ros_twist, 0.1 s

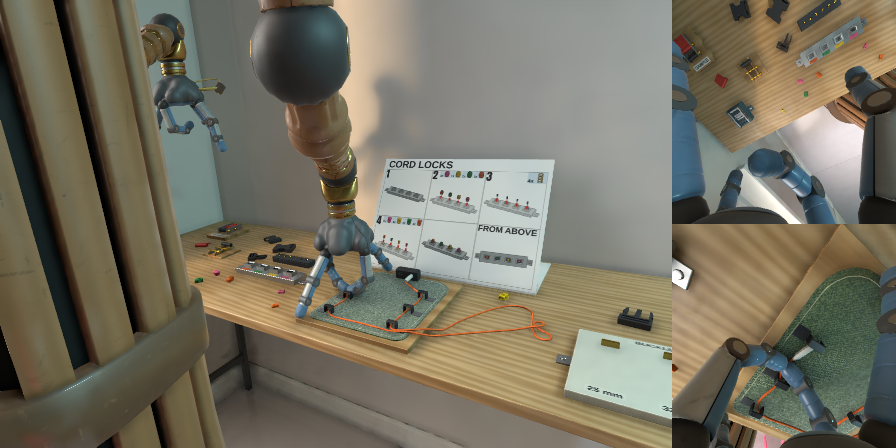R 480 -120 15, 1 -1 -100, -41 -91 0, 0, tips 0 -8 164, 140 0 162, 0 8 164, -140 0 163. L 578 341 344, 0 0 -100, 0 -100 0, 195, tips 0 110 179, 144 0 159, 0 -110 179, 26 0 114. Base. Camera -325 -431 419, 89 36 -27, 36 -93 -8

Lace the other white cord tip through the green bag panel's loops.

right_twist: {linear: {x: 0.000, y: 0.000, z: 0.000}, angular: {x: 0.00, y: 0.00, z: 0.00}}
right_gripper: {position: 0.000}
right_thumb: {thumb_x: 0.000, thumb_y: 0.000, thumb_z: 0.000}
right_index: {index_x: 0.000, index_y: 0.000, index_z: 0.000}
right_middle: {middle_x: 0.000, middle_y: 0.000, middle_z: 0.000}
right_ring: {ring_x: 0.009, ring_y: 0.000, ring_z: 0.017}
left_twist: {linear: {x: 0.000, y: 0.000, z: 0.000}, angular: {x: 0.00, y: 0.00, z: 0.00}}
left_gripper: {position: 0.195}
left_thumb: {thumb_x: 0.000, thumb_y: 0.000, thumb_z: 0.000}
left_index: {index_x: 0.000, index_y: 0.000, index_z: 0.000}
left_middle: {middle_x: 0.000, middle_y: 0.000, middle_z: 0.000}
left_ring: {ring_x: 0.000, ring_y: 0.000, ring_z: 0.000}
cmd_vel: {linear: {x: 0.000, y: 0.000}, angular: {z: 0.00}}
